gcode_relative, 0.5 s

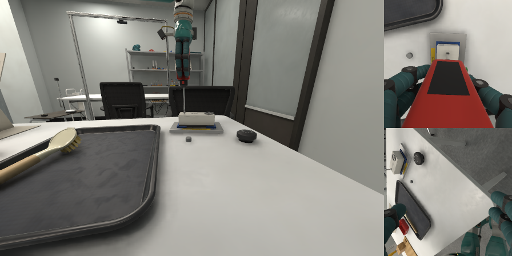R 437 -257 960, 23 60 -77, -27 -72 -64, 109, tips 0 -64 145, 12 63 146, -12 62 147. L 648 258 954, 1 0 -100, 95 31 1, 36, tips 0 25 145, 12 -27 146, -12 -27 146. Base. Head 22 17. Camera 177 36 915, 88 36 -30, 38 -93 0

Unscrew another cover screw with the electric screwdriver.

T1 G91 G1 X0.0 Y0.0 Z0.0 A0.0 B0.0 C0.0 S109.8
T2 G91 G1 X3.9 Y-7.3 Z14.5 A0.0 B0.0 C0.7 S20.2
